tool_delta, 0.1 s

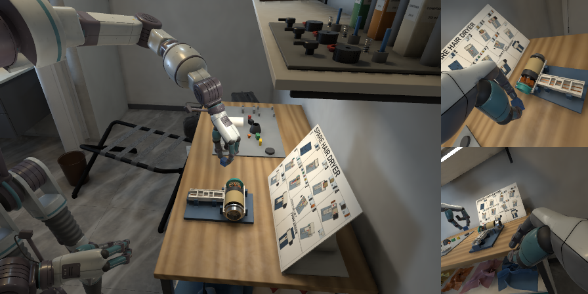R -272 661 481, 40 50 77, 92 -25 -32, 6, tips 22 45 153, 30 71 155, 6 71 154. L 25 596 826, -3 100 3, -74 -5 67, 9, tips 22 -38 153, 24 -80 154, 9 -54 84. Base. Camera 728, 1 56 83, 100 -2 0

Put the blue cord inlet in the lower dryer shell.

R500500500500500500501t500501499i500500500m500500500 L532503499501499519491t500495499i500504499m500500501 B500500500
